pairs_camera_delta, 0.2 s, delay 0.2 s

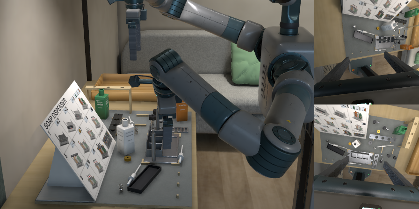R -82 -197 1699, 1 93 37, 7 -37 93, 128. L 22 66 1351, 0 64 77, -8 -77 64, 128. Base. Camera 1661, -1 -93 -37

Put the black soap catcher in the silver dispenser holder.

R: position x=+0 y=+0 z=+0 rotation rx=-0.1 ry=+0.0 rz=+0.0 | L: position x=-13 y=-25 z=+29 rotation rx=-6.0 ry=+5.0 rz=+1.0 | base forward=+0 left=+0 turn_left=+0.0
